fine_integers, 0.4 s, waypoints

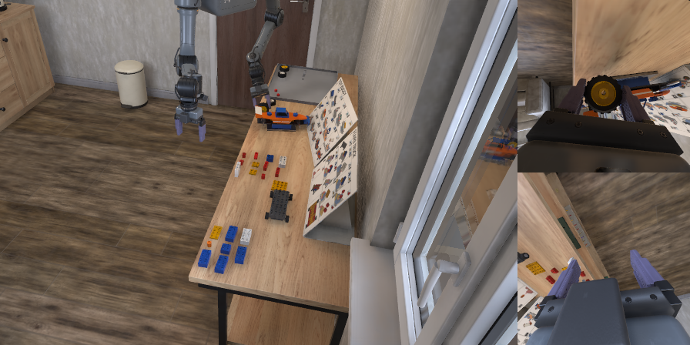R 359 -523 984, 0 0 -100, -94 -34 0, 94. L 196 95 809, 65 -37 -66, 69 66 31, 63. Base. Camera 1478 -1374 1885, -52 59 -61, 73 69 5
35869,-52342,98384,-25721,18017,8,9400,19630,9526,80877,10392,20490,-462,6297,0,0,0

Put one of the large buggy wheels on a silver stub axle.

35873,-52356,98390,-25721,18018,7,9400,19995,8852,80977,10355,20552,-328,5300,1,0,0
